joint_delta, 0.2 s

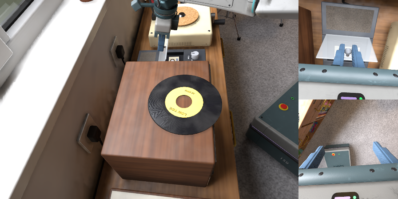R joints 48 0 68 0 -116 0, 725 -240 364, 0 0 -100, 0 -100 0, 110. L joints 11 41 71 34 -77 34, 524 623 146, 13 12 -98, 71 -71 0, 16. Torso joints 916. Camera 60 955 598, 54 -28 -80, -60 -79 -14

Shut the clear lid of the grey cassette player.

L484499519494508514498
